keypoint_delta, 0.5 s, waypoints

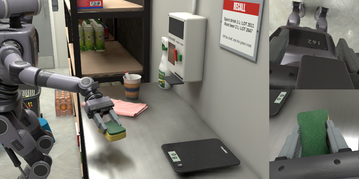R -86 489 970, 49 46 -74, -83 -1 -56, 47. L -433 147 1727, 0 100 0, 21 0 -98, 94. Camera 562, 0 34 94, 100 1 0

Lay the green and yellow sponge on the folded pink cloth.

R482492602521500534544500520 L500500499
